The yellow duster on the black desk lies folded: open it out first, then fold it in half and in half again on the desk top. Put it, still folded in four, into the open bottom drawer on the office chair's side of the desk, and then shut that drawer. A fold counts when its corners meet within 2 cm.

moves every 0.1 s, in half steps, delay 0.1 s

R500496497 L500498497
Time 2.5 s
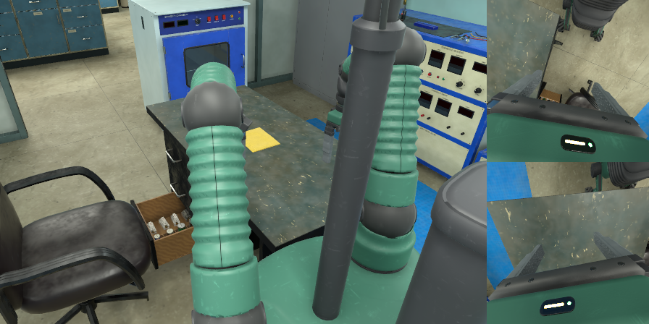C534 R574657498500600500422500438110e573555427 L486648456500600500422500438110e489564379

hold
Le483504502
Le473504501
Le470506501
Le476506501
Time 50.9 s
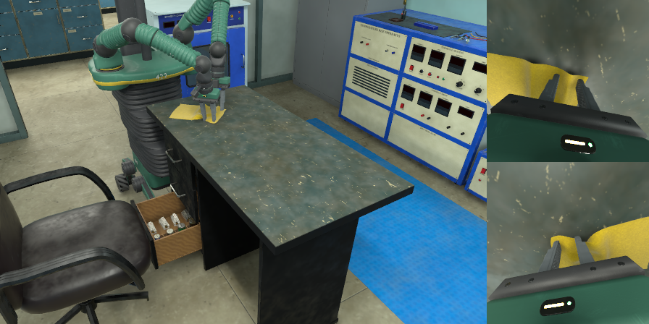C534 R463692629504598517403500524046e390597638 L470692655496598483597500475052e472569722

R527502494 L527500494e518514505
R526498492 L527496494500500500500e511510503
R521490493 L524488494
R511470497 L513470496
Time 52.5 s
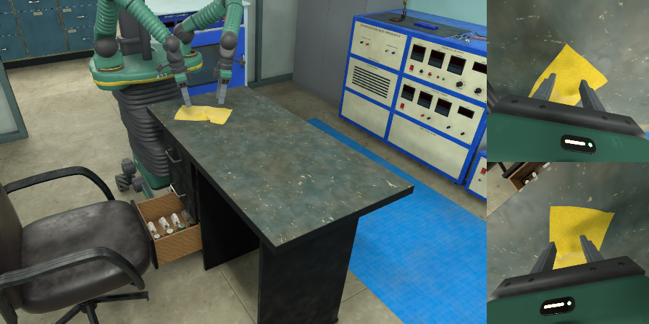C534 R435678644518598501491501600053e367559662 L471678646482598498508500400053e486585721

R455502554501570499500 L478502463499570499500
R469500535500544500500 L486500477500544497500
R487498512501518501500
L499498499499502499500
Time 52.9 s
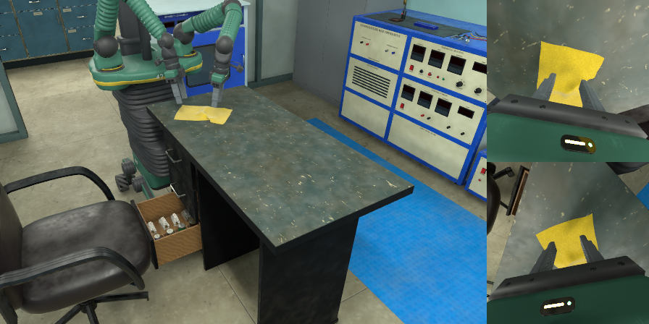C534 R429678651517598495525500597053e365555671 L469678641483599504475500403053e486590713

hold
R499498501500498500500 L499496501500500500500
hold
hold
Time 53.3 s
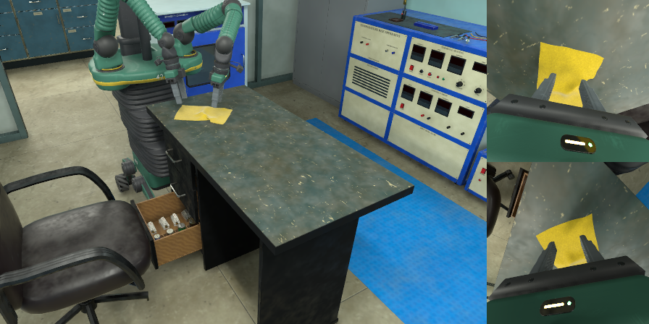C534 R429679651517598496524500597053e366555671 L469678641483599504475500403053e486590714

R509514483500500500507 L501514477500500500460
R519532465 L505530453500500500460
R522540457 L509538442500500500460e496550446
R521538461 L508536445e494550450
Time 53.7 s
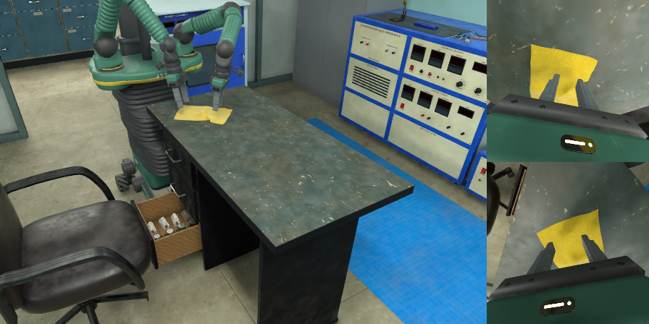C534 R433684646516599496524500597060e371559665 L470684634483598505475500403023e485596706

R513534473 L502532465
R506530489 L500530483
R500526497 L500526494
R499520499 L503520500
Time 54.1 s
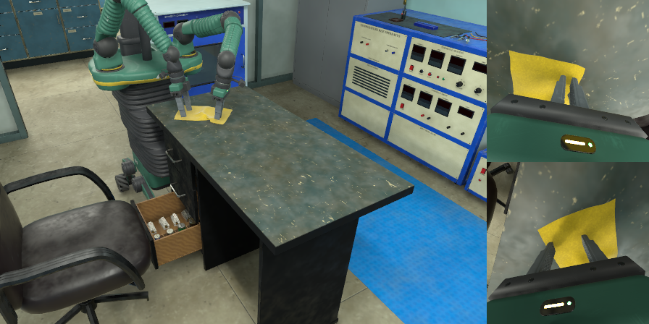C534 R435692642517599496524500597060e376564661 L471691628483598505475500403012e484602701

R497510500 L510512504
L518504508
L527502508
R499504501 L528498509
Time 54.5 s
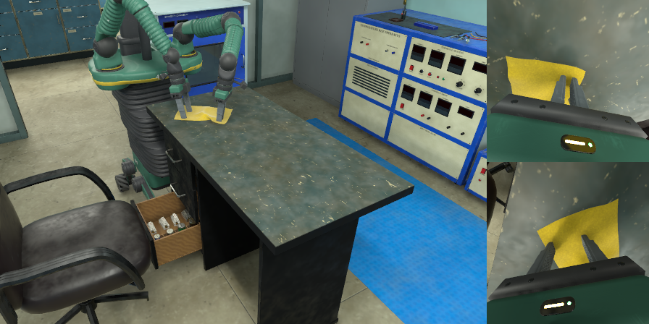C534 R435692642517598495524500597059e377564661 L474692630483599504475499403012e485603702

R499486501 L517480506
R496466504 L503458506
R488448514 L487444518
R479444531 L474444536
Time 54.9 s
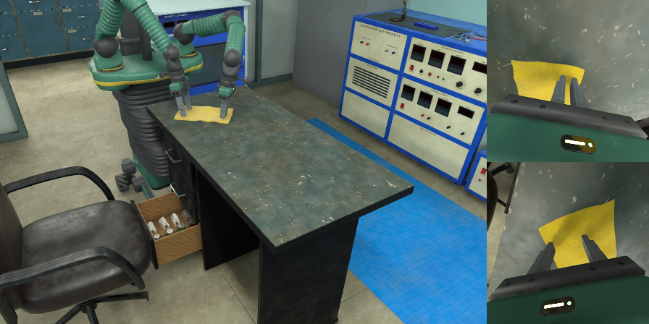C534 R434686643517598496524500597060e373561663 L476686631483599504475500403012e485599705

R472452546 L461454551e506460544
R471462547 L458464557
R479476533 L471480539
hold
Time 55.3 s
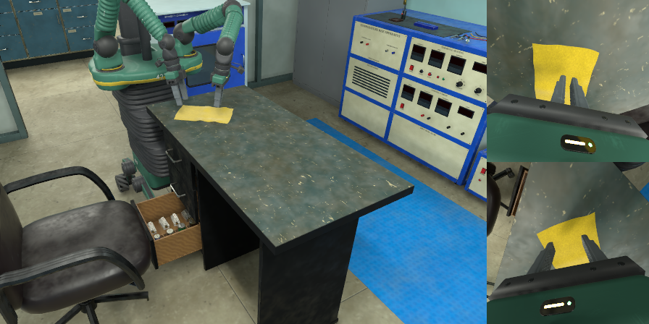C534 R429678651517598495525500597060e366555671 L469678641484599503475499403012e486590714

hold
L499498499
hold
hold
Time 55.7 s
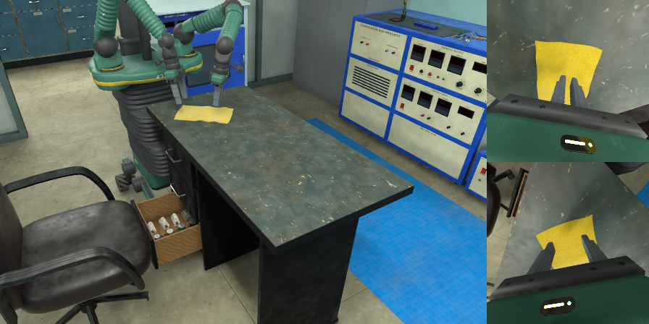C534 R429679651517598496525500597060e366555671 L469679641483599504475500403012e486591714

hold
L496496498
hold
hold
